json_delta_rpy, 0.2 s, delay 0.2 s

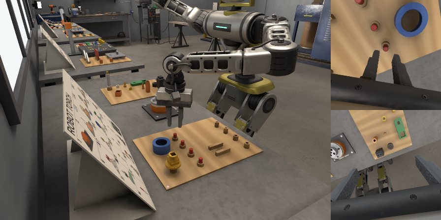R 368 -292 1141, 0 0 -100, -17 -99 0, 110. L 485 240 854, 0 0 -100, 77 -64 0, 26. Base. Camera 814 836 1236, -40 -81 -44, -89 45 -2

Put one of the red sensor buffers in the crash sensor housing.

{"left": {"position": {"x": 0.0, "y": 0.1, "z": -0.6}}}
